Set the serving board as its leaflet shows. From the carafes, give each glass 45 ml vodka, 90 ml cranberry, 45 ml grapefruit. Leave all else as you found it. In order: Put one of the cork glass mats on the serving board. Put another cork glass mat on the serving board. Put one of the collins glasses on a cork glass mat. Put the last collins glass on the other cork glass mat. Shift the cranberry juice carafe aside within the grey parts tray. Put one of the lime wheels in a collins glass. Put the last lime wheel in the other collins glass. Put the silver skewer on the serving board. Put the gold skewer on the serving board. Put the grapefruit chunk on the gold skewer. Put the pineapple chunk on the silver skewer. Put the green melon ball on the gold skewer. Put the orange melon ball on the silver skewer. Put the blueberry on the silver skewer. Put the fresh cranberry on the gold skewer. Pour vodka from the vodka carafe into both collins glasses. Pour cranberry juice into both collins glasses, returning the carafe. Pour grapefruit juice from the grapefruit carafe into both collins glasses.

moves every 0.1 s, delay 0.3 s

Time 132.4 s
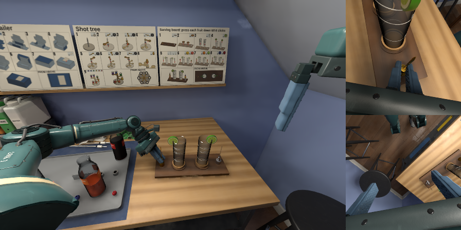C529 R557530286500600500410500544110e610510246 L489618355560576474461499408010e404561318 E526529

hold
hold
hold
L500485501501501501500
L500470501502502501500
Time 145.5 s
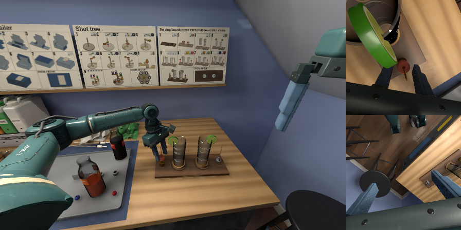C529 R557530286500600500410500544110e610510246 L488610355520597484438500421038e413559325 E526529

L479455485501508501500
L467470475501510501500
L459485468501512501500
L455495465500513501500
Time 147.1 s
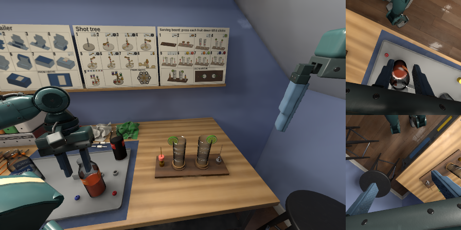C529 R557530286500600500410500544110e610510246 L429584312506598480404500471038e375541272 E526529

L444500495499513501500e506483471
L443500498499513500500e506485478
L443500498499513501500e506486485
L443498497499513501500
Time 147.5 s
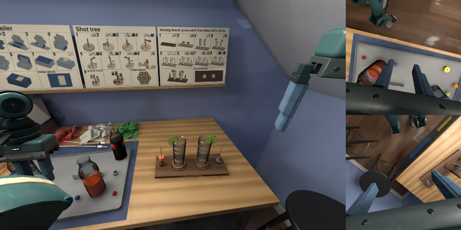C529 R556530286500600500410500544110e610510246 L407584306502598479401499489038e375532251 E526529

L443498496499513501500
L442500497499513501500
L444506499499513501500
L451519499499513501500
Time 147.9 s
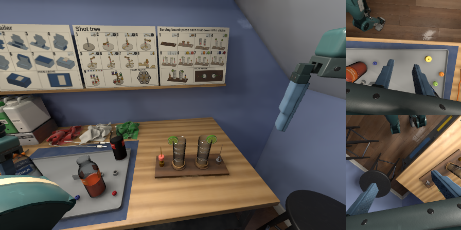C529 R557530286500600500410500544110e610510246 L383583305498597477400499508038e377527243 E526529

L460533499499513501500
L476546499499511500500e495515507
L490553501499508500500
L498552502500506501500
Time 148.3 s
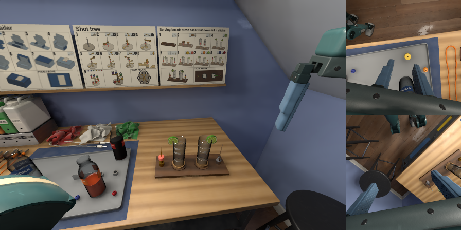C529 R557530286500600500410500544110e610510246 L361588304493597477403499526038e377527243 E526529

L500544502500505501500
L501531502500503500500
L501520502500502500500
L500512501
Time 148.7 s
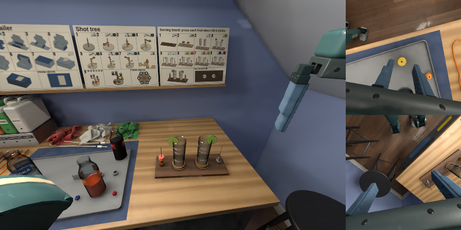C529 R557530286500600500410500544110e611510246 L357609304490597476407499536038e376533246 E526529

L500508500
hold
hold
hold
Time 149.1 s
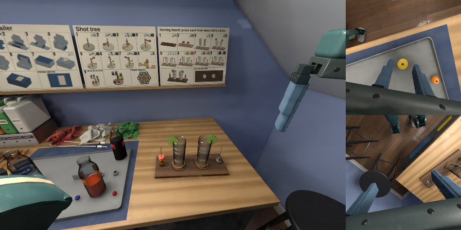C529 R557530286500600500410500544110e610510246 L357617304490597476408499539038e375535249 E526529

L500508499
L499516499
L499518500
L499514501e499506503
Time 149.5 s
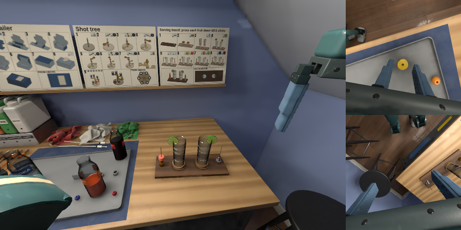C529 R557530286500600500410500544110e610510246 L357618304490597476408499539038e375535249 E526529

L500510500
L500507499
hold
hold
